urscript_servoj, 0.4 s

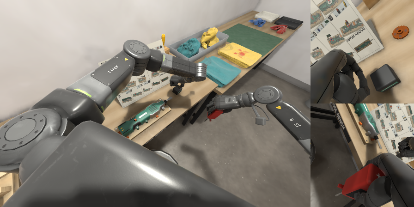R joints 57 45 -65 93 -83 69 115, 442 -147 98, 9 2 -100, -18 98 0, 29, tips 11 25 124, 22 68 127, 5 70 127, -12 54 120, -28 61 108. L joints 84 8 -110 66 66 -95 131, 546 111 75, -4 2 -100, -36 -93 -1, 0, tips 21 -41 106, 20 -50 107, 7 -45 63, -11 -43 56, -22 -42 51. Torso joints 396. Base. Head 26 57. Camera 56 28 614, 48 24 -84, 43 -90 0
servoj([0.9998, 0.7818, -1.1289, 1.6278, -1.4417, 1.2064, 2.0147]) # right
rq_move(178) # right
set_thumb([0.011, 0.025, 0.124]) # right
set_index([0.022, 0.068, 0.127]) # right
set_middle([0.005, 0.070, 0.127]) # right
set_ring([-0.012, 0.054, 0.120]) # right
set_little([-0.028, 0.061, 0.108]) # right
servoj([1.4696, 0.1321, -1.9117, 1.1487, 1.1459, -1.6589, 2.2862]) # left
rq_move(255) # left
set_thumb([0.021, -0.041, 0.106]) # left
set_index([0.020, -0.050, 0.107]) # left
set_middle([0.007, -0.045, 0.063]) # left
set_ring([-0.011, -0.043, 0.056]) # left
set_little([-0.022, -0.042, 0.051]) # left
set_torso([0.396])
set_base([0.000, 0.000, 0.0000])
set_head([0.4496, 1.0001])

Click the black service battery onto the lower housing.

servoj([1.0632, 0.8766, -1.0593, 1.6963, -1.3633, 1.2714, 2.0140]) # right
rq_move(217) # right
set_thumb([0.018, 0.065, 0.108]) # right
set_index([0.020, 0.043, 0.117]) # right
set_middle([0.005, 0.053, 0.121]) # right
set_ring([-0.012, 0.054, 0.119]) # right
servoj([1.4743, 0.1109, -1.8970, 1.1043, 1.1558, -1.6663, 2.2723]) # left
set_thumb([0.020, -0.055, 0.096]) # left
set_index([0.022, -0.037, 0.098]) # left
set_ring([-0.010, -0.042, 0.056]) # left
set_little([-0.021, -0.041, 0.051]) # left
set_base([0.000, 0.000, 0.0006])
